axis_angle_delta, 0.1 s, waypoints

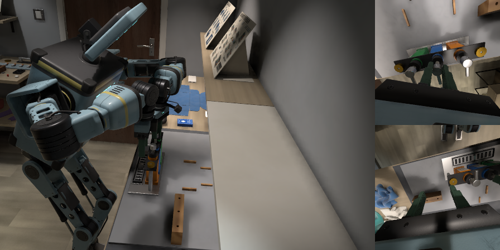R 402 -223 260, 0 0 -100, -19 98 0, 60. L 393 -33 211, 0 0 -100, -25 -97 0, 23. Base. Camera 692 -1065 831, -15 87 -47, 97 21 8

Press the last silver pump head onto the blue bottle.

right position: 0.0 -0.1 0.0; rotation: -0.07 -0.74 -0.67 0.5
left position: 0.0 0.0 -0.6; rotation: -0.24 -0.25 0.94 0.3; gripper: 0.0
base: 0.0 0.0 0.0
